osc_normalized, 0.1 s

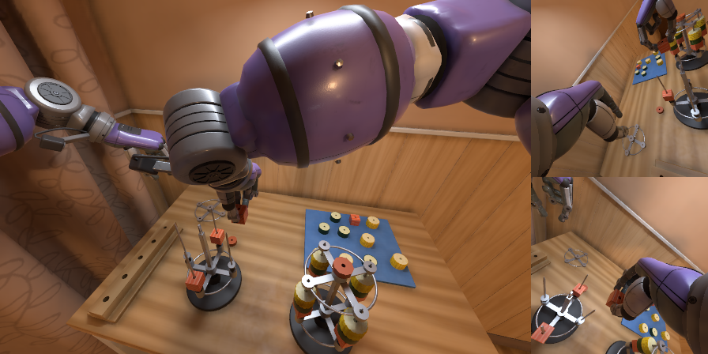R 394 54 261, 0 0 -100, 99 -16 0, 24, tips 15 28 124, 23 67 125, 6 67 125, -10 42 56. L 524 261 262, 13 -10 -99, -36 92 -14, 10, tips 15 -29 124, 15 -65 125, 7 -43 74, -10 -40 66. Base. Camera 117 0 532, 82 0 -57, 0 -100 0

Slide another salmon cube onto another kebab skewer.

[-0.032, 0.041, -0.016, -0.001, 0.012, -0.017, 0.81, 0.000, 0.000, 0.000, 0.000, 0.000, 0.000, 0.000, 0.000, 0.000, 0.000, 0.000, 0.000, 0.000, 0.000, 0.000, 0.000, 0.000, 0.000, 0.80, 0.000, 0.000, 0.000, 0.000, 0.000, 0.000, 0.000, 0.000, 0.000, 0.000, 0.000, 0.000, 0.000, 0.000, 0.000]
